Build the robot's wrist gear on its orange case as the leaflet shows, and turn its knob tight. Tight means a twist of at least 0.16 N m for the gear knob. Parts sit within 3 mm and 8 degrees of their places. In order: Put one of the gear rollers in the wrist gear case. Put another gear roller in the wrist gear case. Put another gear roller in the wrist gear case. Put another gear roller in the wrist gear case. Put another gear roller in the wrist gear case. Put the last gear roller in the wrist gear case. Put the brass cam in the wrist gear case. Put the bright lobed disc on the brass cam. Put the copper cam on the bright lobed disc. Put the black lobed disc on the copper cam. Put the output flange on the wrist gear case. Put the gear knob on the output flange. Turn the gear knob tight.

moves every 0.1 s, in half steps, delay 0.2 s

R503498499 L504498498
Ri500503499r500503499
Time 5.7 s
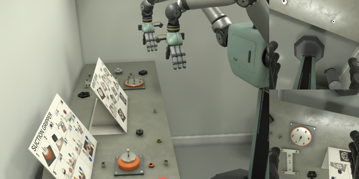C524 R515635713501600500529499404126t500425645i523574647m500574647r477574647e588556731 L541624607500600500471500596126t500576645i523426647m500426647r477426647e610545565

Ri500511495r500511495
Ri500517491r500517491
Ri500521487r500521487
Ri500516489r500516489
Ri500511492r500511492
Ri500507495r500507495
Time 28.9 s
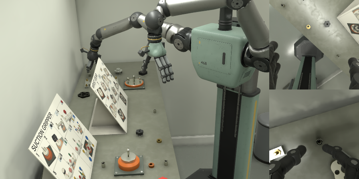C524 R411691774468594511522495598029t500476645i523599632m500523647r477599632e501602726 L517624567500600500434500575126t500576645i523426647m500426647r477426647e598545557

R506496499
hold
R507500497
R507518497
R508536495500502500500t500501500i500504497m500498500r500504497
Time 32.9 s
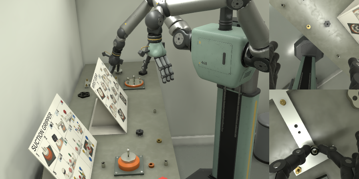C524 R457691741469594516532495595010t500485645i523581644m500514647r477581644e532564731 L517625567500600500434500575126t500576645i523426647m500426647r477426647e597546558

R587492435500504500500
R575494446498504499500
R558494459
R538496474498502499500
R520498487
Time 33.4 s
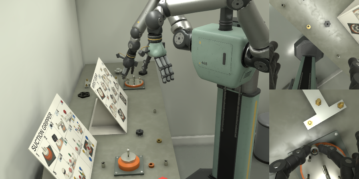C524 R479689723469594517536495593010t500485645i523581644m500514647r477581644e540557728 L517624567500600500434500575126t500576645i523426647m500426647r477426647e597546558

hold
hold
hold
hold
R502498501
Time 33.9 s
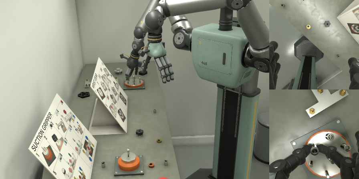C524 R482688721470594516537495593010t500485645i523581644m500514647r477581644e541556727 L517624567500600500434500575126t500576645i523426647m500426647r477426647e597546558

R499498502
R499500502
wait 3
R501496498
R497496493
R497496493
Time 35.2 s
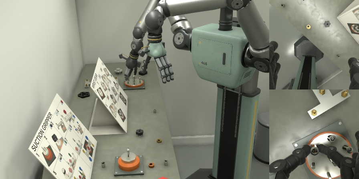C524 R481688720470594517537495593010t500485645i523581644m500514647r477581644e539556727 L517624567500600500434500575126t500576645i523426647m500426647r477426647e597546558

R502504501
R502506501
R503506499
R506502499
hold
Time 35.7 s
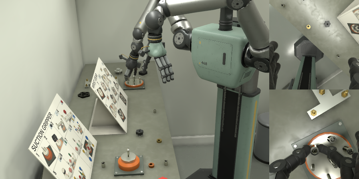C524 R481690721470594517537495593010t500485645i523581644m500514647r477581644e538558728 L517624567500600500434500575126t500576645i523426647m500426647r477426647e597546558

R503498502
R502502501
R502506501
R503508499
R503508499
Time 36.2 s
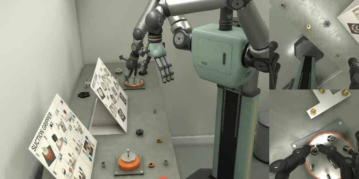C524 R481691721470594517537495593010t500485645i523581644m500514647r477581644e537558728 L517624567500600500434500575126t500576645i523426647m500426647r477426647e597546558

R503510499
R502512501t500506498r500499500
R500512500
R500510500
R501506498r500495503
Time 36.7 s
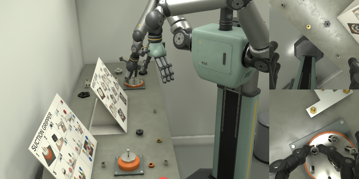C524 R481694721470594517537494593010t500485645i523581644m500513647r477585642e535560729 L517624567500600500434500575126t500576645i523426647m500426647r477426647e597546558

R503502499
hold
hold
Rm500490496r500497501
Rt500503499m500495498r500498501
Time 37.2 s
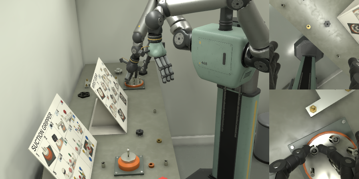C524 R481695721470594517537495593010t500485645i523581644m500513647r477585642e534561729 L517624567500600500434500575126t500576645i523426647m500426647r477426647e597546558

R500498500500500500500t500499500m500500501r500501500
Rm500501500r500500501
Rr500499501
hold
Rt500499500m500500499r500494503
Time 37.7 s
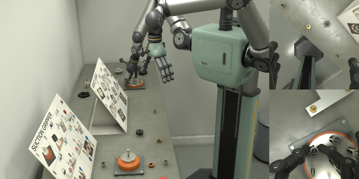C524 R481695721470594518537494593013t500483645i523581644m500515647r477588641e534561729 L517624567500600500434500575126t500576645i523426647m500426647r477426647e597546558

Rt500495500m500504500r500498500
Rt500494500i500510494m500505500r500505496
Rt500495499i500515490r500511492
Rt500498500i500515490r500517487
Ri500511492r500515488
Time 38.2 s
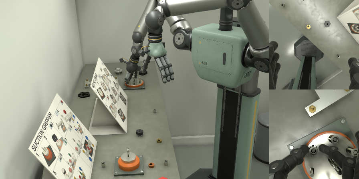C524 R481695721470594518537494593021t500479645i523586642m500518647r477586642e534561729 L518624567500600500434500575126t500576645i523426647m500426647r477426647e597546558

R503494499i500508494r500517484
R506476499500502500500t500501500r500510491
R507458493498510499500t500499500i500503497m500502500r500507494
R515452474492526495500t500497500m500503500r500503497e528488504
R522454450488542492500i500503497m500503500r500501499e522510521
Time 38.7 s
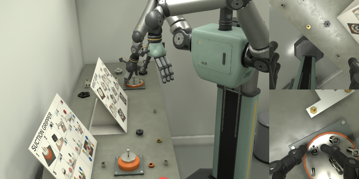C524 R481692720471594518539494592024t500478645i523600631m500520647r477602630e537558727 L517624567500600500434500575126t500576645i523426647m500426647r477426647e597546558

R532472428488554492500i500504496e491536530
R538490411489560491500i500504496e454548520
R539498402490564489500i500503497e426540497
R542500398493566488500e413530477
R543500399495564490500e411524457
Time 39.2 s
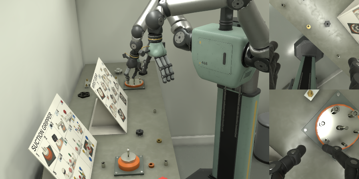C524 R488684703485597518575499566030t500475645i523600632m500523647r477603629e532565732 L518624567500600500434500575126t500576645i523426647m500426647r477426647e597546558

R545500400499564490500i500503498e412526453
R545498400501566491500e411532445
R541498403502566489500i500503497e420526436
R539500402504564491500e430508420
R542500398508564491500e436506411
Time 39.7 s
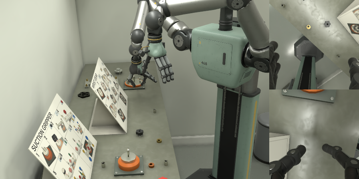C524 R500684675506598520599492510030t500475645i523601631m500523647r477603629e508572718 L517624567500600500434500575126t500576645i523426647m500426647r477426647e597545557

R543498397511564490500
R542498398511564490500
R542500398514564493500
R540502400517562492500
R537508405518558490500
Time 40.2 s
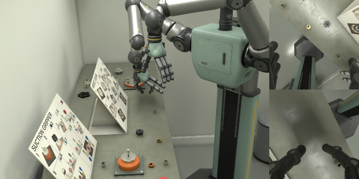C524 R510684651525595521588486455030t500475645i523603629m500523647r477603629e496571697 L517624567500600500434500575126t500576645i523426647m500426647r477426647e597546558

R532516416517554492500
R522530443516544494500
R511538472512532496500
R504526491506516499500
hold
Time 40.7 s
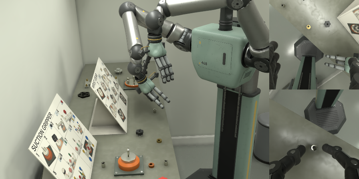C524 R519688628542588521554494416030t500475645i523603629m500523647r477603629e489576674 L517624567500600500434500575126t500576645i523426647m500426647r477426647e597546558

hold
hold
R498518503500502500500
R493536507500504500500t500503500m500498500
R494540506t500503499m500497499r500499501
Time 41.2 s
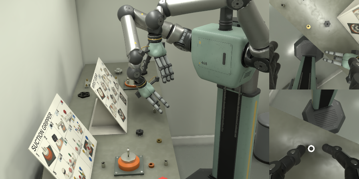C524 R519692627544587520548496412030t500475645i523603629m500523647r477603629e487579672 L518624567500600500434500575126t500576645i523426647m500426647r477426647e597545558

R499532502t500506498i500496503m500492498r500496503
R504520500t500503500i500501500m500497500r500499500
R504508500t500505500i500501499m500496500r500501499
Rt500505501m500497501
Rm500496500
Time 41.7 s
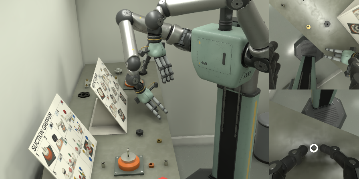C524 R518701628545587519546496411020t500479644i523601630m500518646r477600630e485584670 L517624567500600500434500575126t500576645i523426647m500426647r477426647e597545558

Rt500505500m500496500
Rt500503500m500498500
Rt500503498i500499502m500495498r500498502
Rt500506497i500496504m500490496r500494505
R503494499i500494505r500494505
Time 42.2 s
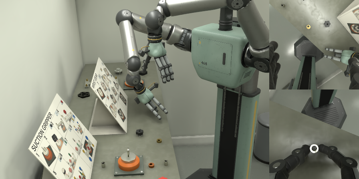C524 R518701628545587519546496411013t500484645i523603629m500515647r477603629e485584670 L517624567500600500434500575126t500576645i523426647m500426647r477426647e597545558

R503474502499504502500t500506498i500492507m500490496r500494505
R503452509498510503500i500492506r500494505
R506442535501522506500i500495504r500494505
R508444562500530507500i500496503r500493505
R508464584500534507500i500496503r500494504
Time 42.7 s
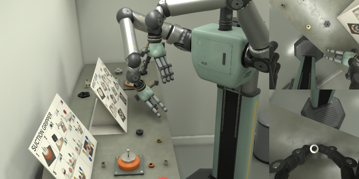C524 R518696629544588517543495410011t500485644i523594637m500514646r477596635e486581675 L517625567500600500434500575126t500576645i523426647m500426647r477426647e597545558

R509486596500534507500i500498501e535552656
R511498583501528506500r500496502
R507500552501518503500
R503498528502510501500r500496502
R503498521503508502500r500495502
